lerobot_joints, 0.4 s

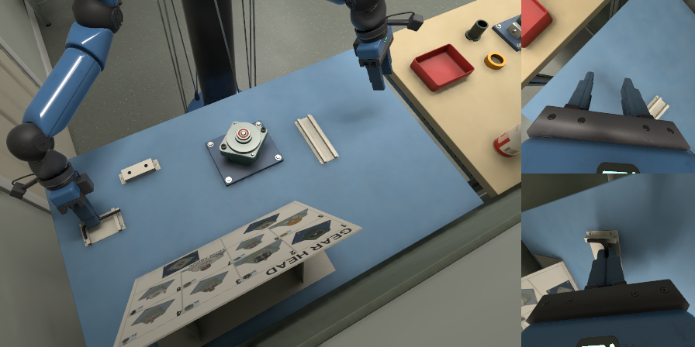R joints 28 9 80 21 -67 -136, 553 -384 23, 49 12 -86, -84 -20 -50, 6. L joints 19 -18 129 -15 -83 -153, 380 380 145, 35 40 -85, 75 -66 0, 47. Torso joints 804. Base. Camera 832 -62 763, -38 12 -92, 23 97 3
{"right_j1.pos": 28.1, "right_j2.pos": 9.3, "right_j3.pos": 80.1, "right_j4.pos": 21.3, "right_j5.pos": -67.4, "right_j6.pos": -136.1, "right_grip.pos": 6, "left_j1.pos": 18.9, "left_j2.pos": -17.7, "left_j3.pos": 129.5, "left_j4.pos": -15.3, "left_j5.pos": -83.5, "left_j6.pos": -152.7, "left_grip.pos": 50, "t1.pos": 804.3, "forward.pos": 0.0, "left.pos": 0.0, "turn_left.pos": 0.0}

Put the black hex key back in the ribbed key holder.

{"right_j1.pos": 28.2, "right_j2.pos": 9.3, "right_j3.pos": 80.1, "right_j4.pos": 21.3, "right_j5.pos": -67.4, "right_j6.pos": -136.2, "right_grip.pos": 22, "left_j1.pos": 18.9, "left_j2.pos": -17.7, "left_j3.pos": 129.5, "left_j4.pos": -15.3, "left_j5.pos": -83.5, "left_j6.pos": -152.7, "left_grip.pos": 50, "t1.pos": 804.3, "forward.pos": 0.0, "left.pos": 0.0, "turn_left.pos": 0.0}
